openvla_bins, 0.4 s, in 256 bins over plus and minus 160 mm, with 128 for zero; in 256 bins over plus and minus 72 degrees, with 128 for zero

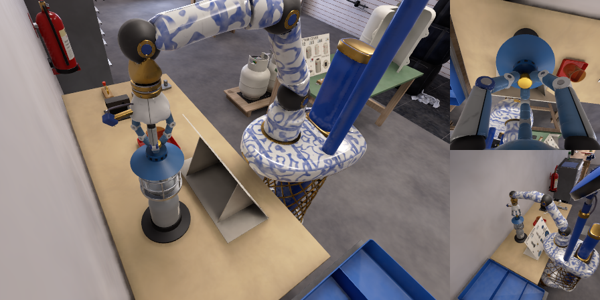R -176 -18 615, -9 70 71, -22 -71 68, 22, tips 0 -19 146, 16 9 147, -17 10 147. Base. Camera 839, 10 -70 -71

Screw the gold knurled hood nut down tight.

128 128 128 122 170 171 12 128 128 128 128 128 128 128 128 128 128 128 128
